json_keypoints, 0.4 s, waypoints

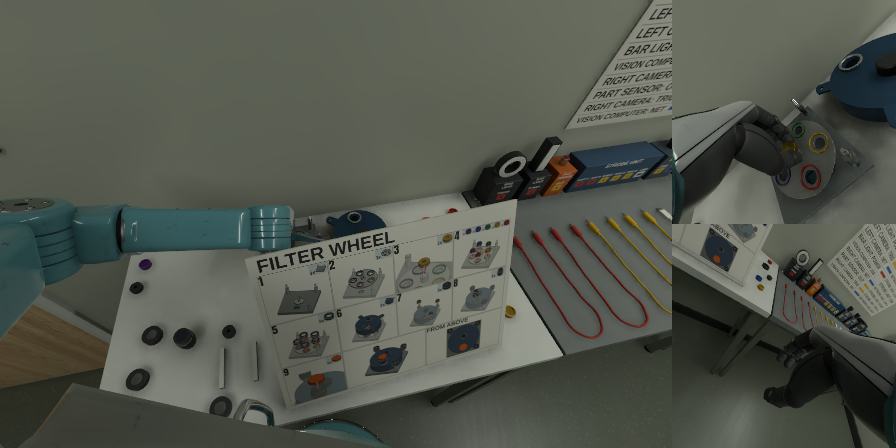R 142 -466 86, 0 0 -100, 100 0 0, 44, tips 15 17 124, 24 76 126, 7 77 125. L 485 188 48, 0 0 -100, -94 -34 0, 14, tips 21 -32 124, 24 -63 125, 6 -60 124. Base. Head 10 52. Camera 122 14 618, 60 11 -79, 18 -98 0
{"right": {"points": [141.5, -465.9, 206.2, 109.8, -465.8, 86.1, 173.9, -465.8, 86.3], "thumb": [15.3, 17.2, 124.4], "index": [23.9, 76.0, 125.6], "middle": [6.9, 76.6, 125.4]}, "left": {"points": [485.0, 187.6, 167.7, 468.5, 181.9, 47.7, 500.6, 193.6, 47.6], "thumb": [21.0, -32.4, 124.0], "index": [23.8, -63.2, 125.0], "middle": [5.5, -60.1, 124.0]}, "base": [0.0, 0.0, 0.000], "head": [0.181, 0.909]}

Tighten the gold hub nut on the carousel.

{"right": {"points": [141.6, -466.0, 206.0, 109.8, -466.0, 85.9, 174.0, -465.9, 86.1], "thumb": [15.2, 17.9, 124.4], "index": [23.9, 76.1, 125.6], "middle": [7.0, 76.7, 125.4]}, "left": {"points": [485.4, 187.6, 168.2, 475.2, 185.0, 48.2, 494.9, 190.8, 48.2], "thumb": [14.9, -64.4, 109.0], "index": [21.2, -47.6, 119.6], "middle": [5.4, -47.6, 117.4]}}
